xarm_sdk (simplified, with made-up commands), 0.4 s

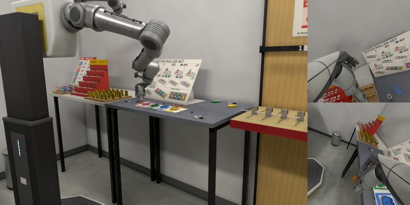R 388 -323 920, -9 6 -99, 57 82 0, 0, tips 18 41 122, 19 61 124, 7 48 73, -11 45 65. L 675 -41 1347, 0 0 -100, -100 0 0, 104, tips 9 10 133, 25 -112 135, 7 -113 135, -11 -113 131. Base. Camera -803 -1137 1196, 84 50 -19, 51 -86 -3
right.set_servo_cartesian([388.0, -323.0, 920.2, -179.9, -5.9, 145.2])
right.set_gripper_position(0)
right.move_thumb(18.0, 40.8, 122.5)
right.move_index(19.2, 61.5, 123.7)
right.move_middle(7.4, 47.6, 72.8)
right.move_ring(-10.9, 45.0, 64.8)
left.set_servo_cartesian([674.6, -41.0, 1347.2, 179.9, 0.1, -90.0])
left.set_gripper_position(850)
left.move_thumb(8.8, 9.9, 133.1)
left.move_index(24.9, -112.5, 134.8)
left.move_middle(6.5, -112.5, 135.3)
left.move_ring(-11.4, -113.3, 131.3)
base.move(0.0, 0.0, 0.0)

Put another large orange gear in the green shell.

right.set_servo_cartesian([386.4, -323.1, 920.9, -179.9, -6.0, 145.2])
right.move_thumb(17.0, 44.8, 121.6)
right.move_index(19.8, 57.7, 122.0)
right.move_middle(7.4, 47.4, 72.3)
right.move_ring(-10.8, 45.0, 64.9)
left.set_servo_cartesian([672.2, -41.0, 1348.4, 180.0, 0.1, -90.0])
base.move(17.2, 0.0, 0.0)
